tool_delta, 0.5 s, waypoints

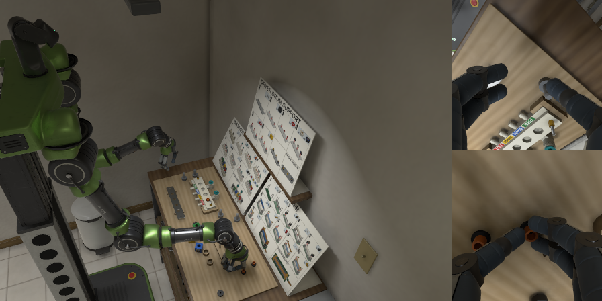R 72 1316 804, -12 99 3, -96 -12 25, 3, tips 0 -9 145, 12 10 147, -12 11 146. L -244 1229 1333, 0 100 0, 54 0 84, 39, tips 0 29 146, 12 -27 146, -12 -27 146. Base. Camera 1353, 2 65 76, 100 -4 0

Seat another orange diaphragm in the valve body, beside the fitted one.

R454534448500500500497t500502499i500497499m500498500 L500500500500500500501t500500500i500500500m500500500 B500500500
